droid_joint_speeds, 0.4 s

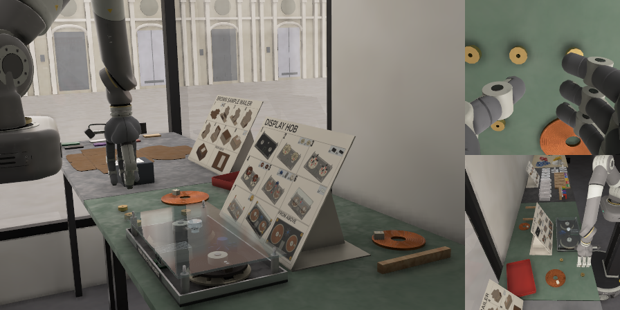R joints -42 44 20 105 -35 40 -25, 343 458 958, 1 1 -100, -4 100 1, 36, tips 0 -30 176, 30 28 178, 0 29 178, -30 28 178. Torso joints 896. Base. Camera 143 -1006 1292, 33 93 -19, 94 -34 -4

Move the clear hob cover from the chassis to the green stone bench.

[0.26, -0.26, 0.06, 0.29, 0.06, -0.03, -0.18, 0.77, 0.000, 0.000, 0.000, 0.000, 0.000, 0.000, 0.000, 0.000, 0.000, 0.000, 0.000, 0.000, 0.000, 0.000, 0.000, 0.000]
